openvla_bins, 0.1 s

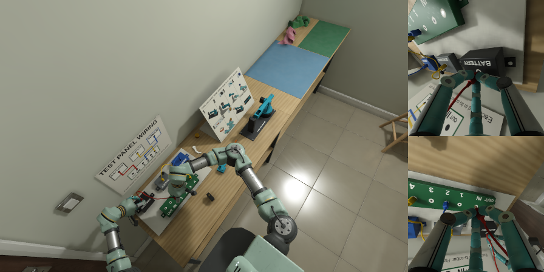R -142 321 1135, -11 65 75, -77 42 -47, 9, tips 0 -8 147, 13 7 148, -12 6 149. L -353 366 1193, 34 -1 94, -29 95 12, 8, tips 0 8 147, 12 -6 149, -14 -7 149. Base. Camera 2069, -10 -52 -85

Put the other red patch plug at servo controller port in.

128 128 128 128 128 128 0 128 128 128 128 128 128 128 128 128 128 129 129 128 128 128 0 128 128 128 128 128 128 128 128 128 128 128 128
